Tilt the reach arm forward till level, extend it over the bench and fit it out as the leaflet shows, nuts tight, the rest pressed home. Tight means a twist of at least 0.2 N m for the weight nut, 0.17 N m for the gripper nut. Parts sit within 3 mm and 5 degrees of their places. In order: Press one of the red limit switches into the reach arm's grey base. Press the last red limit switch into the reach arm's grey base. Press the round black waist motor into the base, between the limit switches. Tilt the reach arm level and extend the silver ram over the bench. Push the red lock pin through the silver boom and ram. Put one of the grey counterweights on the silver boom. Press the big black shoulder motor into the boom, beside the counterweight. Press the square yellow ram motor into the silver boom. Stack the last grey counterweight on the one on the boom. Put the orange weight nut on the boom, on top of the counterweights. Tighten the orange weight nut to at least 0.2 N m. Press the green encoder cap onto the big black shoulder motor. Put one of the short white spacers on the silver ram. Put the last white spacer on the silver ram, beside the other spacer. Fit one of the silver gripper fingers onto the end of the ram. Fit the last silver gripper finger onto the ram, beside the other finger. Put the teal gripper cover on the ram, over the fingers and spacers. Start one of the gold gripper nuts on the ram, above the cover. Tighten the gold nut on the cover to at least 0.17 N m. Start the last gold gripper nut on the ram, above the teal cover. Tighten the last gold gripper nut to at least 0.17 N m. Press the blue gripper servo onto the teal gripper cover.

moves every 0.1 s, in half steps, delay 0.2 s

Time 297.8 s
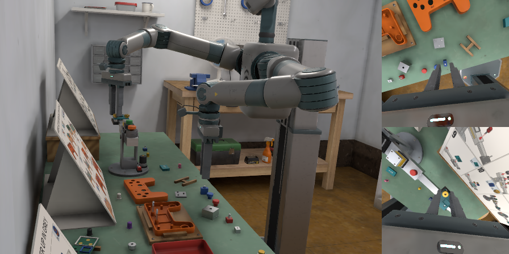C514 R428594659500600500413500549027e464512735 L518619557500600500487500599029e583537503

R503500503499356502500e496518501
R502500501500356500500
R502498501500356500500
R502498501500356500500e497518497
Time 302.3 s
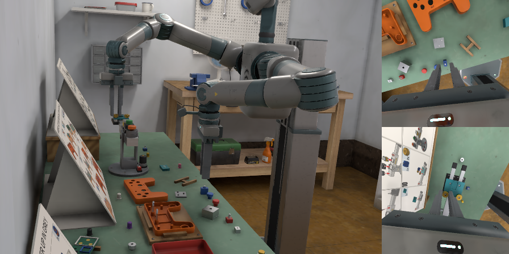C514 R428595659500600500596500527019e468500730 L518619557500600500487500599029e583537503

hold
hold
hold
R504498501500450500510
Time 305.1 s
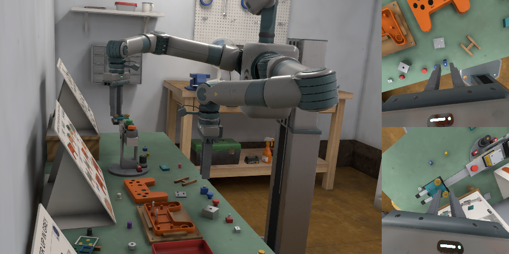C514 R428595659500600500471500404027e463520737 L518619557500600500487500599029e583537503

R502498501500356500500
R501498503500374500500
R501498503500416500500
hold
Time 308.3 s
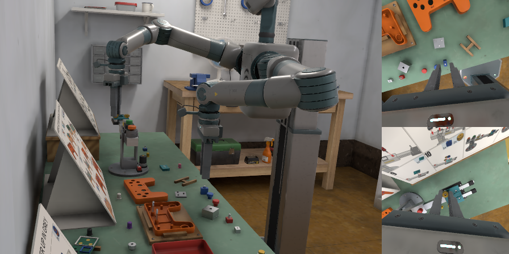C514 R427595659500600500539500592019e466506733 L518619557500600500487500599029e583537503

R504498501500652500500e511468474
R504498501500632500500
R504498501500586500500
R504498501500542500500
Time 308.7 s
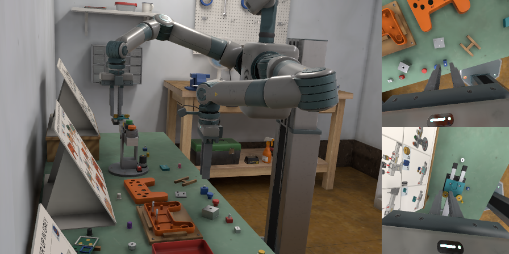C514 R428595659500600500596500528019e467501730 L518619557500600500487500599029e583537503

hold
hold
hold
R504498501500452500510
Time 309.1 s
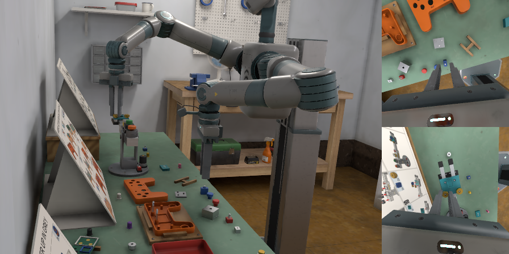C514 R428595659500600500600500491019e468498729 L518619557500600500487500599029e583537503

R504498501500402500508e491524508
R503498503500364500500
R501498504500354500500
R501498504500350500500e489538515
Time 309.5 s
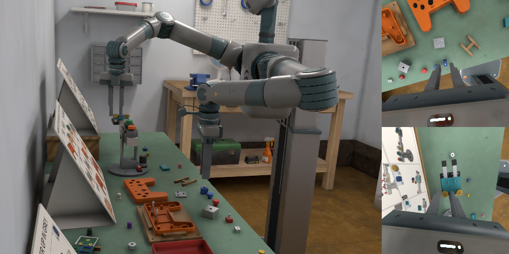C514 R428595659500600500599500513027e468500730 L518619557500600500487500599029e583537503

R501498503500350500500
R502498501500350500500e491532508
R502498501500350500500
R501498503500350500500e492530506
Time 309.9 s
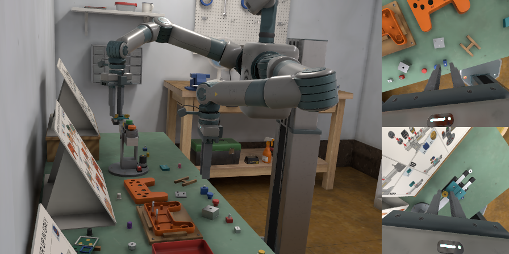C514 R428595659500600500555500584027e466505733 L518619557500600500487500599029e583537503

R501498503500350500500
R501498503500352500500e493526502
R503500503500354500500
R501500503502356501500
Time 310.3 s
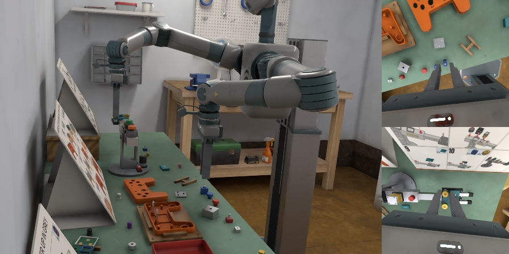C514 R428595659500600500471500596027e465510735 L518619557500600500487500599029e583537503

R503500503502356501500e494524498
R501498503500356500500
R501498503500356500500e496518499
R501498503500356500500
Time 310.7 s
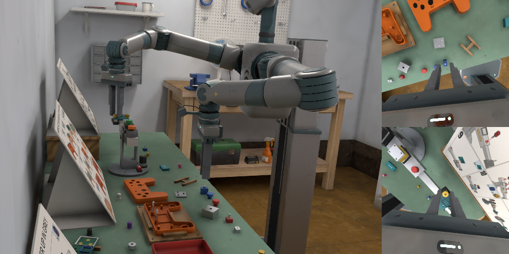C514 R428595659500600500409500541027e464515736 L518619557500600500487500599029e583537503

R502496501500356500500
R504498501500356500500e497518497
R502498501500356500500
R501498503499356502500e498512499
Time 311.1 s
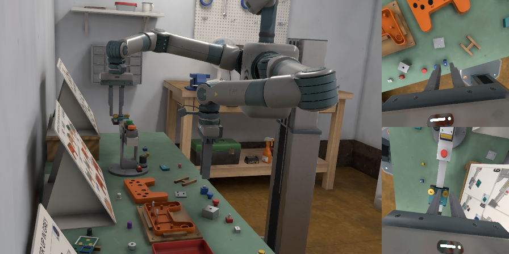C514 R428595659500600500409500460027e463518737 L518619557500600500487500599029e583537503

R501498503500358500500
R501498503500358500500
R501500503500356500500e498516499
R502498501500356500500
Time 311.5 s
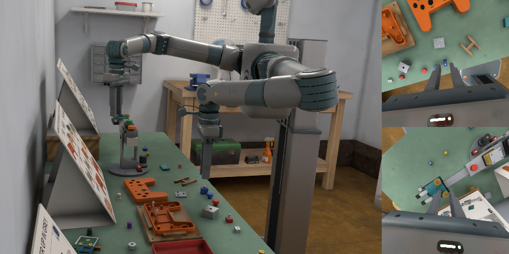C514 R428595659500600500469500405027e463520737 L518619557500600500487500599029e583537503

R503498503500356500500
R504498501500370500500e499510497
R501498503498412499500
hold
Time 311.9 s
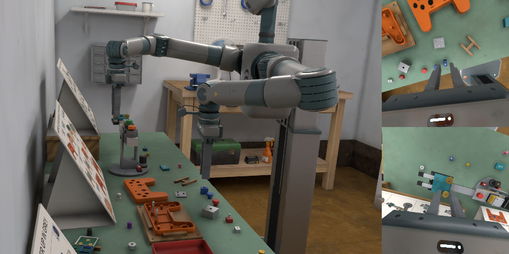C514 R428595659500600501550501413027e463523737 L518619557500600500487500599029e583537503

R501498503500486500500
hold
hold
R502498501500546500473
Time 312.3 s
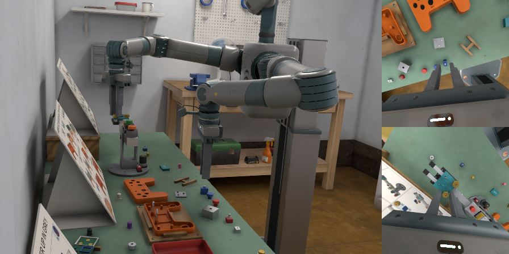C514 R428595659500600500579500438027e463523737 L518619557500600500487500599029e583537503

R504498501500592500500
R504498501499628502500e501490496
R501498503499638502500
R501498503499642502500
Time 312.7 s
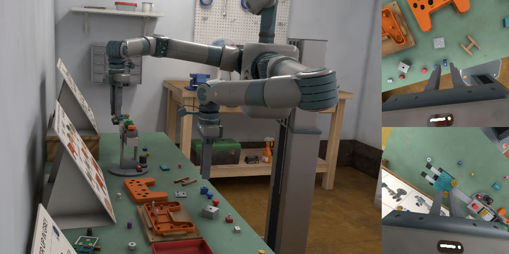C514 R428595659500600500564500423019e463523737 L518619557500600500487500599029e583537503

R501498503500642500500e502488494
R501498503500642500500
R501498503500642500500e503482492
R503498503500644500500
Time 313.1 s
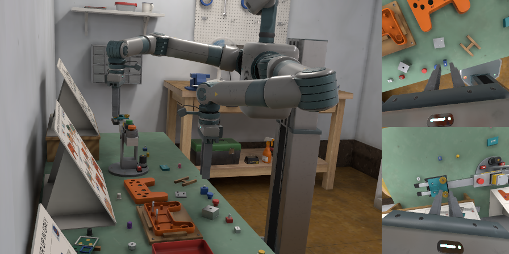C514 R428595659500600500488500401019e463521737 L518619557500600500487500599029e583537503

R503498503500646500500
R503498503500648500500e503482492
R503498503500648500500
R503498503500650500500
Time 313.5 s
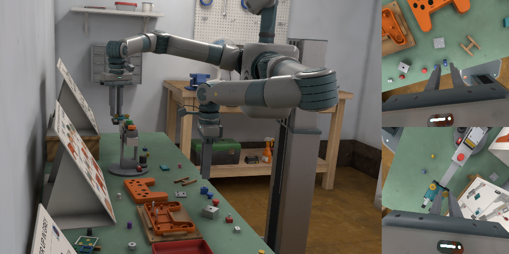C514 R428595659500600500418500442019e463518736 L518619557500600500487500599029e583537503

R503498503500650500500e504480493
R503498503500650500500
R503498503500650500500
R503498503500650500500e504480489
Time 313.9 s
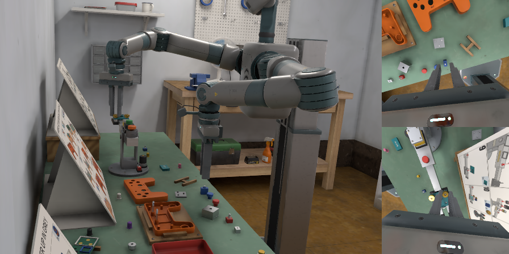C514 R428595659500600500403500525019e464515736 L518619557500600500487500599029e583537503

R505498504500648500500
R505498504500648500500e505476487
R505498504500648500500
R505498504500650500500e506472483
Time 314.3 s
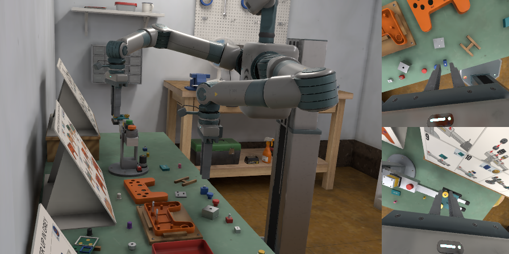C514 R427595659500600500457500590019e465511735 L518619557500600500487500599029e583537503

R505498504500650500500
R503498503500620500500
R501498503500574500500
hold
